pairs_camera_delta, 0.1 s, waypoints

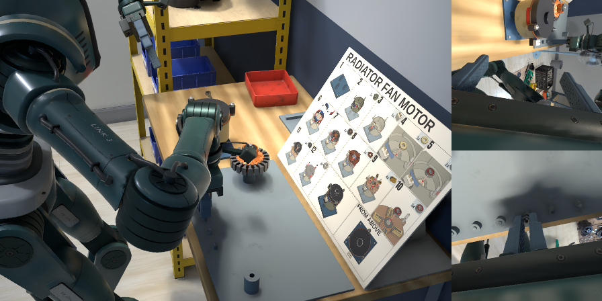R -42 116 1006, -1 82 58, 27 56 -78, 9. L -185 -243 1270, 40 89 -23, -4 -24 -97, 110. Base. Camera 711, 1 -82 -57

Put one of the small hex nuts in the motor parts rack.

R: position x=+1 y=+2 z=+1 rotation rx=-0.1 ry=-0.4 rz=-0.3 grip=-3 | L: position x=+0 y=-1 z=+0 | base forward=+0 left=-1 turn_left=+0.0
